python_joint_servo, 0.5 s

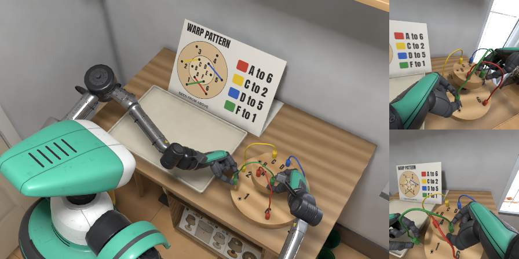R joints 61 78 -34 100 -66 61 -159, 544 -282 173, -11 66 -74, 99 14 -3, 15, tips 15 26 125, 15 68 126, 6 43 74, -10 40 66, -21 39 60. L joints 118 16 -100 115 45 -62 140, 481 -172 138, 11 -67 -74, -99 -16 0, 2, tips 15 -35 124, 16 -59 125, 7 -45 62, -10 -43 56, -22 -42 51. Torso joints 157. Base. Camera -52 -639 1356, 38 45 -80, 72 -69 -5
right.servo_j([1.062, 1.359, -0.590, 1.750, -1.155, 1.062, -2.783])
right.gripper.move(0.015)
right.move_thumb(0.015, 0.026, 0.125)
right.move_index(0.015, 0.068, 0.126)
right.move_middle(0.006, 0.043, 0.074)
right.move_ring(-0.010, 0.040, 0.066)
right.move_little(-0.021, 0.039, 0.060)
left.servo_j([2.067, 0.284, -1.752, 2.001, 0.789, -1.085, 2.449])
left.gripper.move(0.002)
left.move_thumb(0.015, -0.035, 0.124)
left.move_index(0.016, -0.059, 0.125)
left.move_middle(0.007, -0.045, 0.062)
left.move_ring(-0.010, -0.043, 0.056)
left.move_little(-0.022, -0.042, 0.051)
torso.move(0.157)
base.move(0.000, 0.000, 0.000)

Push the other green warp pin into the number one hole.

right.servo_j([1.099, 1.344, -0.573, 1.703, -1.151, 1.125, -2.791])
right.move_thumb(0.016, 0.026, 0.125)
right.move_middle(0.006, 0.044, 0.074)
right.move_ring(-0.010, 0.041, 0.065)
left.servo_j([2.043, 0.247, -1.782, 1.952, 0.774, -1.038, 2.397])
left.gripper.move(0.000)
left.move_thumb(0.016, -0.046, 0.121)
left.move_index(0.017, -0.050, 0.122)
left.move_middle(0.007, -0.044, 0.063)
left.move_ring(-0.011, -0.043, 0.055)
left.move_little(-0.021, -0.041, 0.052)
